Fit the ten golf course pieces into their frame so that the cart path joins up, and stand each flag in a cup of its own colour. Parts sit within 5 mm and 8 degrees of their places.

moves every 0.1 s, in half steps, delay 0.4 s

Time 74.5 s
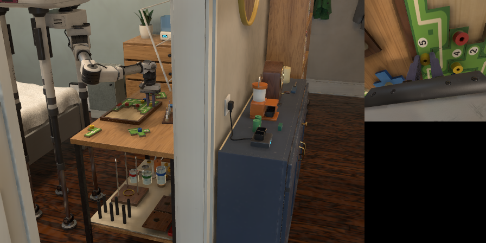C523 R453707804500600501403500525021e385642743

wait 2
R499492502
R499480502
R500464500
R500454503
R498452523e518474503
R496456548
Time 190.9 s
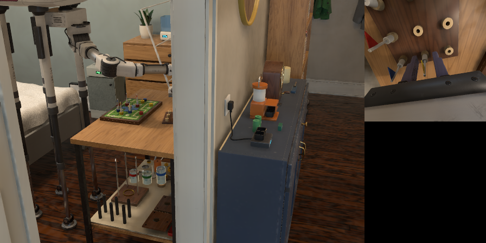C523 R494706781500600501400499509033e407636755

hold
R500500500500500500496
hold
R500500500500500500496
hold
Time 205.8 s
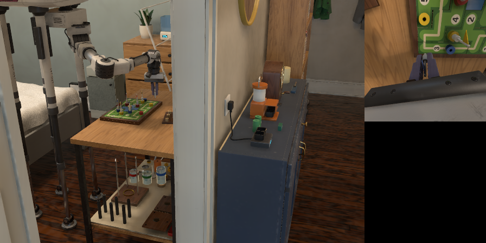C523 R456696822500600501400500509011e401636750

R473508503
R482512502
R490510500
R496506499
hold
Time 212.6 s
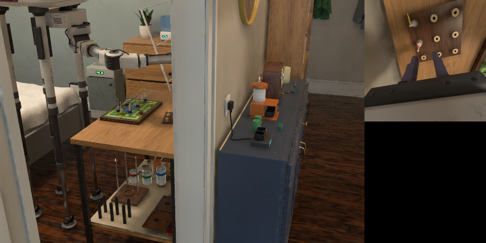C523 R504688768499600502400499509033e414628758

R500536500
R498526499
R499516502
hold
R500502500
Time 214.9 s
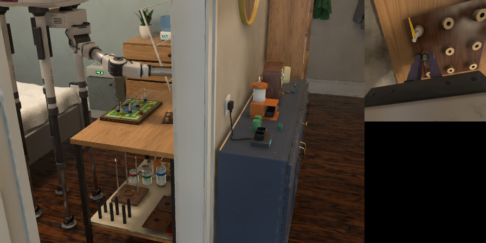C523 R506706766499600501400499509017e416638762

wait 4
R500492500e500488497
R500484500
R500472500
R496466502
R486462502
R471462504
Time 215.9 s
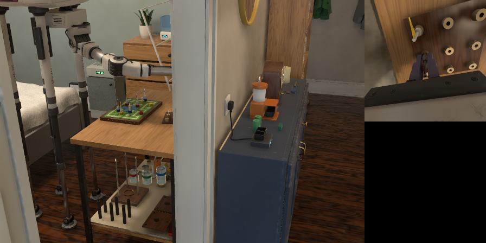C523 R506705766500600501400499509011e416637762

R449476506
R431492508e441500452
R423500510e434502452
R422500507e435504457
R422500507e435506464
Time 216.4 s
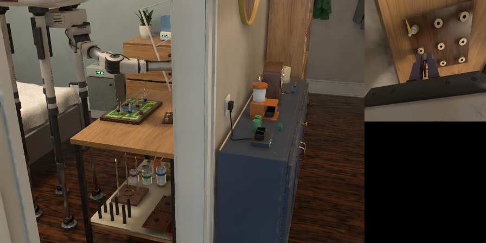C523 R502696767500600501400500509011e413633758

R421504506e432508468
R421502506e433506470
R420502503e432506472
R420498503
R421498501
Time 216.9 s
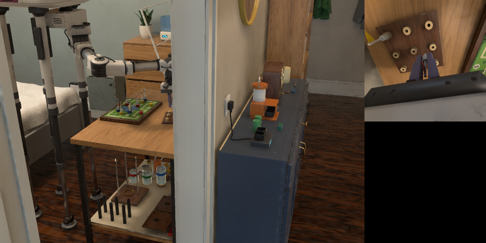C523 R482696769500600501400500509011e396634747

R426498502
R428500501
R434502503e442500489
R442504503e448498491
R450504502e456498494
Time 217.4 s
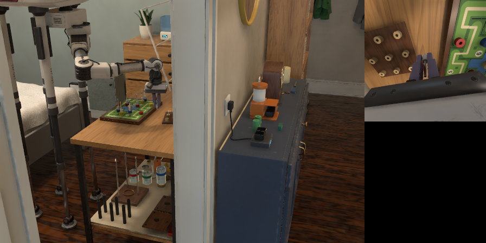C523 R462696770500600501400500509011e377635740

R457502502
R467504502
R476510500
R486512500
R493510500
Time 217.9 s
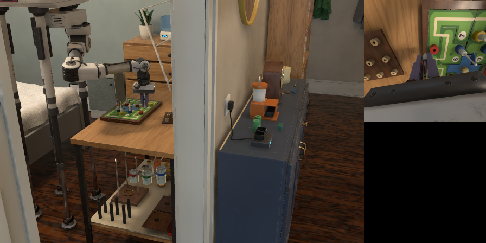C523 R446696771500600501400500509011e363636737

R497504500
hold
hold
R499500502
R500502503
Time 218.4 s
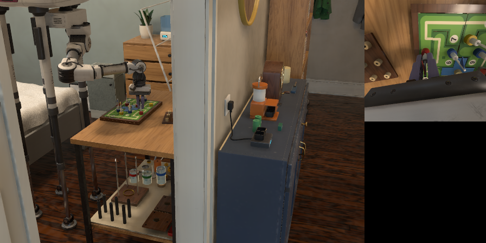C523 R442698771500600501400499509011e357637737

R500502503
R499504502
R500504500
R500506500
R500508500
R499510502
R499508502
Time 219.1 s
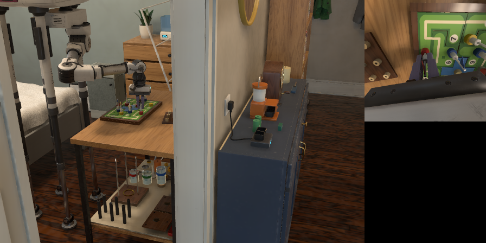C523 R441699771499600501400499509011e357637737

R500508500
R500508500
R502506501
R502504501
R500504500
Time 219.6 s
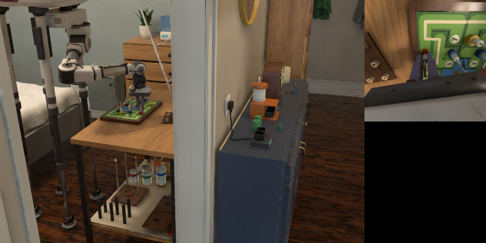C523 R441701772499600501400499509011e357638737

R500504500
hold
hold
R500500500500500500522
hold
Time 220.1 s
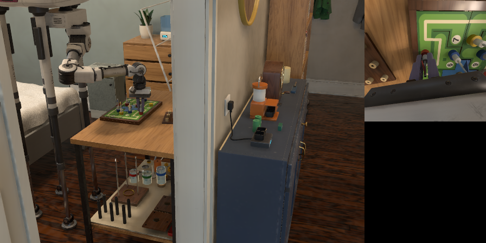C523 R441702772499600501400499509011e357639737

hold
hold
hold
hold
hold
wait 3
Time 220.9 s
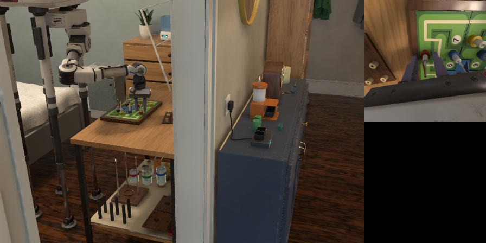C523 R441702772499600501400499509033e357639737

R500492500
R500480500
R500464500
R500450500
R498434499
R503426500e505460493
R525440493500502500500e525462496
R549462485
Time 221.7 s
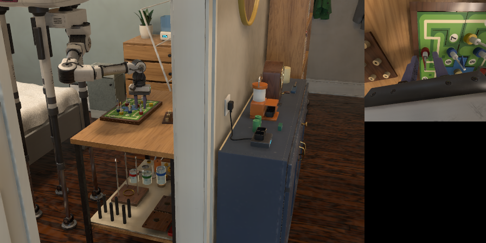C523 R441697772500600501400499509033e357638737

R568486479
R576498478
R578506479
R579506477e566494514
R580508476e565492516
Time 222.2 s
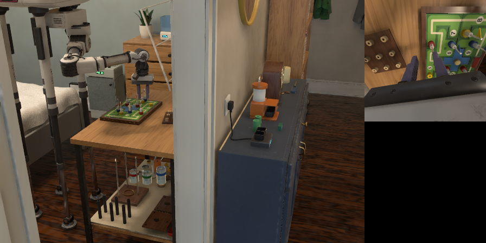C523 R448683770500600501400499510033e362630736

R580506473e567494520
R579506474e564498523
R578506476e565496526
R578508479e567496530
R582508477e569496534
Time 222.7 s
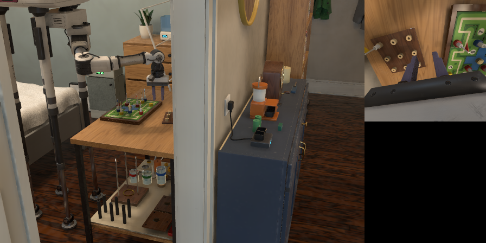C523 R469684763499600501400499510033e379628739

R582506477e570496539
R580508476e571498545
R575512477e571496549
R568522479
R545542488
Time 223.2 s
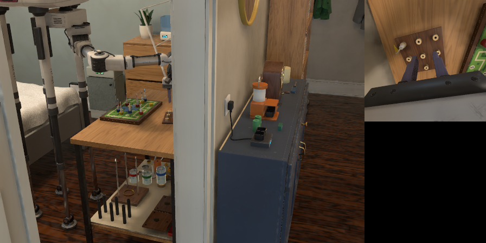C523 R489686757499600501400499510033e397627746

R519564494
R502568497
R500558497
R501544498
R501534498
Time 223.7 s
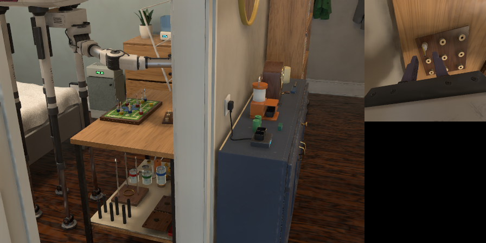C523 R505692753499600502400499510033e414628759

R500524500
R500516500
hold
R500502500
hold
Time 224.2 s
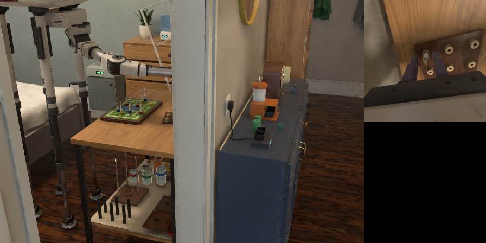C523 R505705752499600501400499510033e415635761

hold
R499500502500500500496
R496500502
R497500500
R500500500500500500506
R500500500500500500506
R500500500500500500506
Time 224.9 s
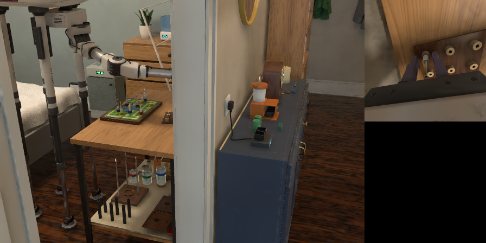C523 R505706753500600501400500510033e415637761

R500500500500500500506
R500500500500500500506
R500500500500500500506
R500500500500500500506
R500500500500500500506
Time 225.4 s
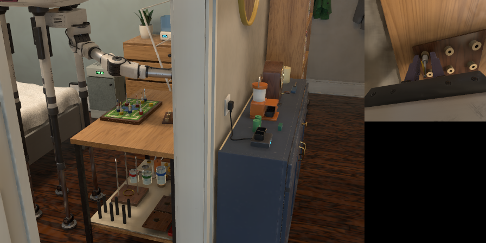C523 R505706752500600501400500510021e415637761

R500500500500500500506
R500500500500500500506
R500500500500500500506
R500500500500500500506
hold
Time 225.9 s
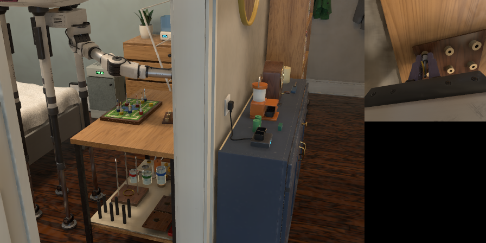C523 R505706752500600501400500510012e415637761

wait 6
R500492500
R499484502e499486494
R500472500e500480493
R499464502
R489460509
R478462521
R462476534
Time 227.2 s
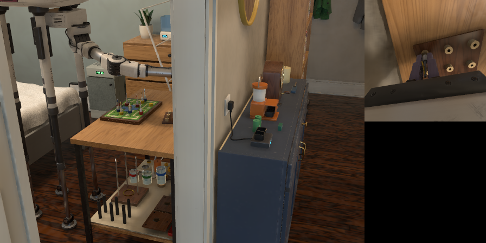C523 R505704753500600501400500510011e414636760

R451492546
R443500553e455504466
R444502556e459502471
R444500556e463504477
R444500556e465508480
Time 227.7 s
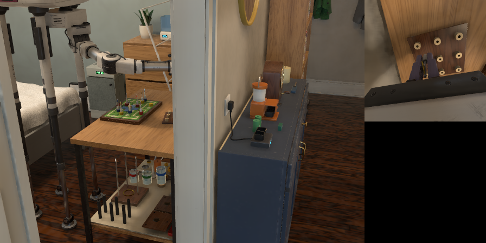C523 R499696758500600500400500510011e409632755

R445502554e468508483
R445502554e469508486
R443500553e470508487
R442500552e472506488
R442504552e474508489
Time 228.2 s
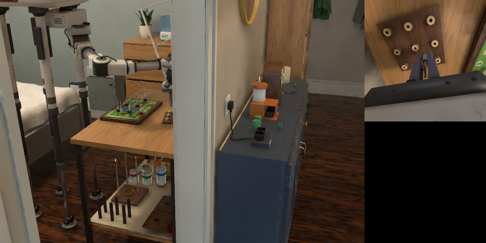C523 R485696772500600500400500510011e398633748

R443504553
R446504553
R449502549
R452500545
R457500541
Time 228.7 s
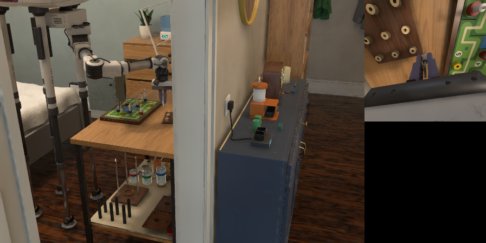C523 R470696786500600501400500510011e390635744

R463500535e494500498
R469502530
R477504523
R483508517
R489510512
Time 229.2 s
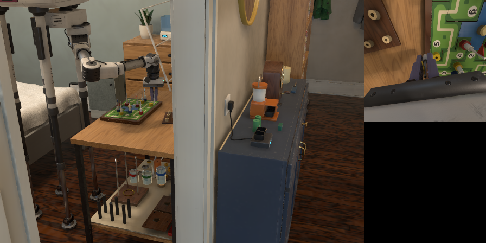C523 R457696798500600501400500510011e385638743

R493510507
R495506504
hold
hold
hold
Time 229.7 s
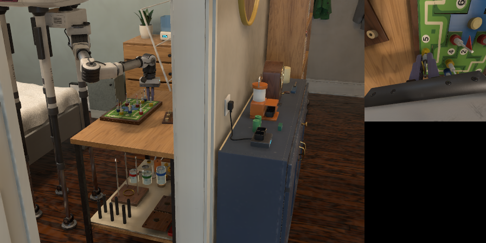C523 R453698803500600501400500510011e385639743

R502500501
R503502500
R503504500
R502504501
R502504501
R503506500
R501508498
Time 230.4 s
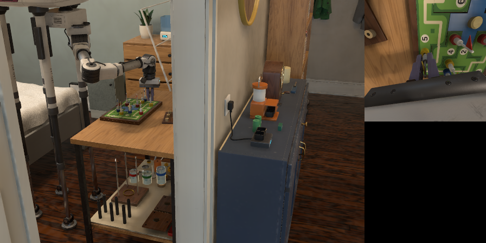C523 R452699804500600501400500510011e385640743

R500510500
R500500500
hold
hold
hold
